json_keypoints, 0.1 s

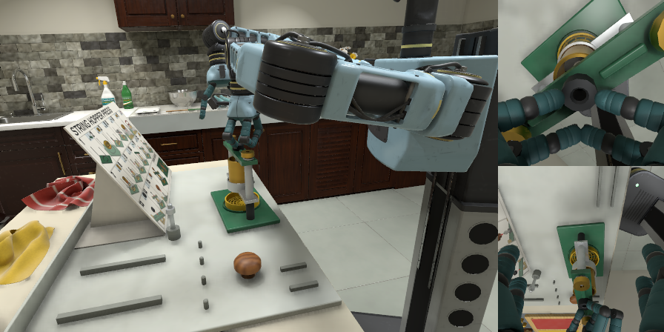R 528 -71 241, -10 24 -97, -92 -38 0, 112, tips 18 -66 131, 19 66 131, -19 66 131, -19 -66 131. L 435 90 175, 1 0 -100, -18 -98 0, 22, tips 19 18 108, 19 -20 108, -19 -6 108, -19 6 108. Base. Camera 295 754 377, 19 -92 -34, -98 -18 -4
{"right": {"points": [539.3, -99.5, 356.6, 588.4, -45.5, 240.8, 466.7, -96.0, 240.6], "thumb": [18.1, -66.3, 131.1], "index": [18.6, 65.9, 131.0], "middle": [-18.6, 66.0, 130.9], "ring": [-18.6, -66.0, 130.8]}, "left": {"points": [434.6, 90.0, 295.3, 431.6, 69.7, 175.2, 439.1, 111.3, 175.4], "thumb": [18.6, 18.1, 107.8], "index": [18.6, -20.3, 107.6], "middle": [-18.6, -6.4, 108.3], "ring": [-18.6, 6.3, 108.2]}, "base": [0.0, 0.0, 0.000]}

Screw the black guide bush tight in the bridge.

{"right": {"points": [539.2, -99.5, 356.6, 588.4, -45.5, 240.9, 466.7, -96.0, 240.6], "thumb": [18.1, -66.2, 131.1], "index": [18.6, 65.8, 131.0], "middle": [-18.6, 65.6, 131.0], "ring": [-18.6, -65.6, 130.9]}, "left": {"points": [436.1, 94.2, 294.4, 429.5, 77.2, 174.3, 444.0, 111.9, 174.5], "thumb": [18.6, 16.1, 107.2], "index": [18.6, -18.1, 107.2], "middle": [-18.6, -4.2, 106.9], "ring": [-18.6, 4.1, 106.9]}}
